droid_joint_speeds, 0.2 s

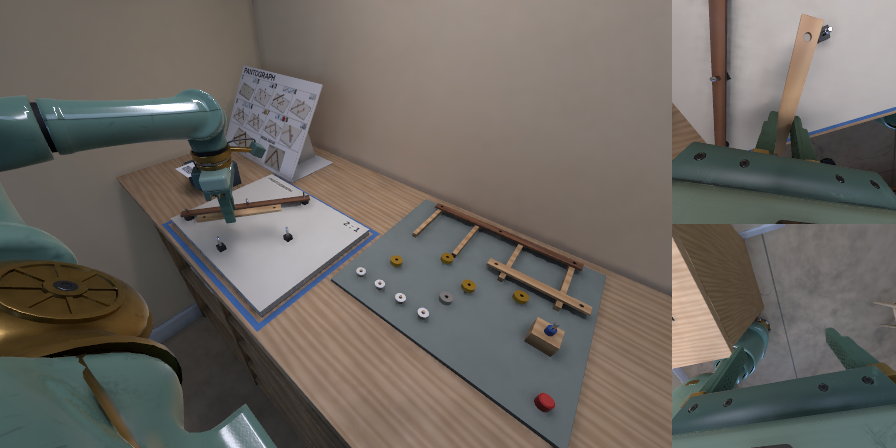R joints 169 83 -133 107 164 -147 83, 380 -469 1098, 0 0 -100, 0 -100 0, 110. L joints 56 103 -52 105 127 -97 0, 352 561 942, 0 1 -100, -56 -83 -1, 19. Torso joints 265. Base. Camera 159 59 1310, 56 53 -63, 69 -73 0

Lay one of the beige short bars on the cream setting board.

[0.00, 0.00, 0.00, 0.00, 0.00, -0.01, 0.00, 0.00, 0.01, 0.03, -0.06, 0.17, 0.08, 0.19, 0.03, 1.00, 0.000, 0.000, 0.000, 0.00]
